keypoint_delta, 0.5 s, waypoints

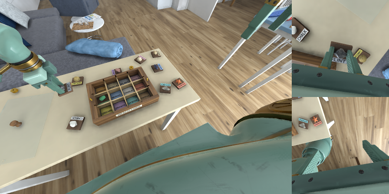R 337 143 312, 0 100 0, 92 0 40, 110. L -370 341 246, 0 100 0, -49 0 87, 32. Base. Camera 1229, 0 86 50, 100 0 0

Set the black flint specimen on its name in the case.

R501500500 L637477550532500473465499527 B500500500
